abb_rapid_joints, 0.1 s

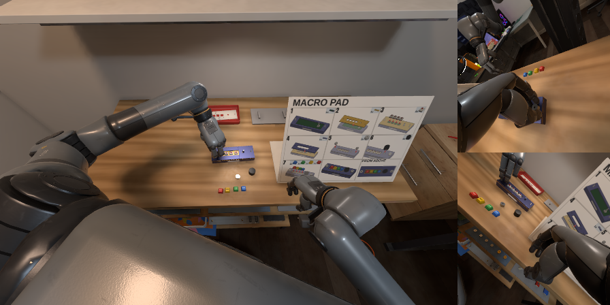R joints -5 45 -42 143 13 -75 28, 370 -101 53, -5 -3 -100, 85 52 -6, 31, tips 17 23 123, 26 71 125, 6 71 125, -13 40 67. L joints 21 59 -28 110 98 -88 -83, 444 221 42, 5 -2 -100, 52 86 1, 12, tips 17 -32 123, 25 -61 124, 6 -60 125, -14 -43 56. Torso joints 633. Head 22 56. Camera 117 26 596, 52 21 -83, 37 -93 0
T_ROB_R: MoveAbsJ [-5.1,44.7,-41.7,143.4,12.9,-74.7,28.5], vmax, fine, tool0;
T_ROB_R: g_MoveTo 31.3;
T_ROB_R: Set_thumb [16.7,22.8,123.4];
T_ROB_R: Set_index [25.7,70.6,124.6];
T_ROB_R: Set_middle [5.6,70.6,124.5];
T_ROB_R: Set_ring [-13.1,40.5,66.9];
T_ROB_L: MoveAbsJ [21.3,58.8,-28.2,109.8,97.7,-87.8,-83.5], vmax, fine, tool0;
T_ROB_L: g_MoveTo 11.8;
T_ROB_L: Set_thumb [16.6,-31.9,123.3];
T_ROB_L: Set_index [24.8,-60.9,124.1];
T_ROB_L: Set_middle [5.6,-59.5,124.5];
T_ROB_L: Set_ring [-13.6,-43.3,56.1];
Set_torso [633.0];
Set_head [21.9,56.0];

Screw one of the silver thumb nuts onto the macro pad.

T_ROB_R: g_MoveTo 31.2;
T_ROB_R: Set_thumb [16.8,23.4,123.9];
T_ROB_R: Set_index [25.7,70.2,124.6];
T_ROB_R: Set_middle [5.6,70.2,124.7];
T_ROB_R: Set_ring [-13.2,39.7,66.4];
T_ROB_L: MoveAbsJ [12.2,61.8,-22.7,116.2,94.0,-74.7,-66.8], vmax, fine, tool0;
T_ROB_L: g_MoveTo 12.4;
T_ROB_L: Set_thumb [16.5,-32.5,123.3];
T_ROB_L: Set_index [24.6,-60.9,124.1];
T_ROB_L: Set_middle [5.6,-61.5,124.5];
T_ROB_L: Set_ring [-13.6,-42.3,58.1];
